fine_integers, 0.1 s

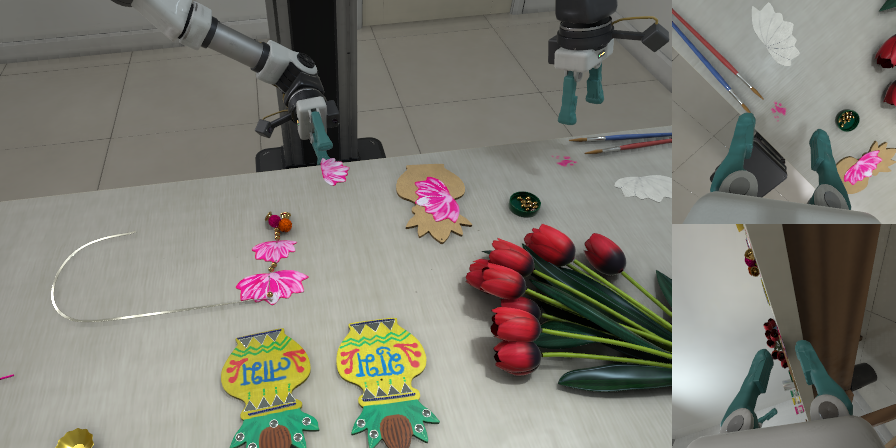R 471 -40 755, 98 14 -17, -17 -2 -99, 26. L 558 330 855, 22 15 -97, 57 -82 0, 61. Camera 1174 -99 1311, -69 7 -72, 14 99 -3
47122,-4031,75477,-14039,12246,-10259,2600,55812,32953,85531,-29020,-9125,-3886,6070

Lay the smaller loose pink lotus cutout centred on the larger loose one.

48309,-3864,75383,-14070,12249,-10234,2600,55797,32959,85540,-29025,-9126,-3881,6070
